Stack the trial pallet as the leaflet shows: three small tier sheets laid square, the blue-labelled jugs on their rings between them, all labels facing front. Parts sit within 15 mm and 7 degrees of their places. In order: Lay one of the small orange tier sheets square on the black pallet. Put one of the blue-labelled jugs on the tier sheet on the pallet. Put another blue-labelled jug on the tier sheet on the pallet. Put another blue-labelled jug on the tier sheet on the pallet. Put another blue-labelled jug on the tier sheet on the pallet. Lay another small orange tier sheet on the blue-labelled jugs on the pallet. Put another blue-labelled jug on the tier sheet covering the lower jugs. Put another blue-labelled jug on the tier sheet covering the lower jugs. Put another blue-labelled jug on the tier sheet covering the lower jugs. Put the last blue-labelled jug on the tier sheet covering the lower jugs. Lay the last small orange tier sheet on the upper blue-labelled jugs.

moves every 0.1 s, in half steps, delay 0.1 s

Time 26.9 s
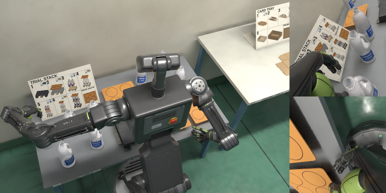C552 R600907495421512560511599494029t515525624i524569625m507569625r490540566l479539560e620815426 L359851473500600501454501411051t515486624i524420626m506420625r490460566l479461560e399781409

hold
hold
R502500501
hold
hold
R501500503 L501500503
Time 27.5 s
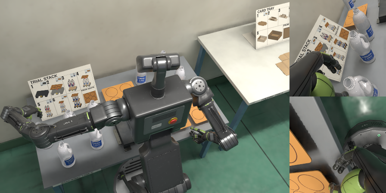C552 R598909495422516561513599491029t515525624i524569625m507569625r490540566l479539560e620815426 L359851473500600501454501411051t515486624i524420626m506420625r490460566l479461560e400781409

R501502506 L501500506
hold
hold
hold
R480502518
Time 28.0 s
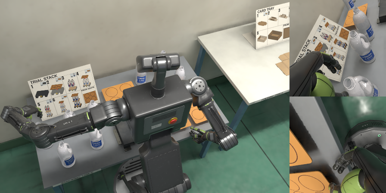C552 R598910496422516561513599491029t515525624i524569625m507569625r490540566l479539560e620815426 L359851474500600500454501411051t515486624i524420626m506420625r490460566l479461560e400782409

R460504534
R455502538499500502500e512510522
R458502533t500504500i500496500m500497500e513508520
R464504532t500505499i500497500m500499500r500500499e503514518
R477504521t501511498i499495499m500497499r500500497l500500498e496512510
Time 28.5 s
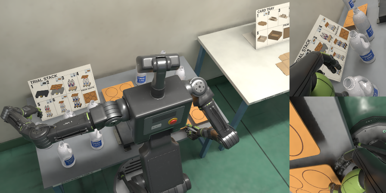C552 R589910503422516561513599490024t515527624i524567625m506564625r490540566l479539560e622817430 L359851473500600501454501411051t515486624i524420626m506420625r490460566l479461560e400782409

R488502512t501515496i499492498m500495498l501500497
R494502506t501516496i499492498m500494498r500500497
R498500503t501511496i499493498r500500497l501501497
Rt500508498i500496499m500496499r500500497
Ri500497500m499496499r500500497l500500498
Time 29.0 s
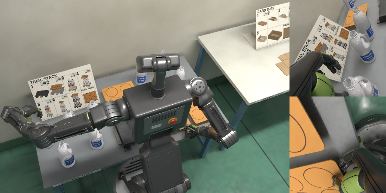C552 R587910505422516561512599491000t516542621i522558623m506558623r490540562l479539556e622818432 L359851474500600501454501411051t515486624i524420626m506420625r490460566l479461560e399782409

Ri500497500m499495499r500500497l500500498
Rt501507498i500496500l500500498
Ri499496499m500494498r500501497l500501498
R502494501503500507500t501509497l500501498
R502486501509500512500i499496499m500494498
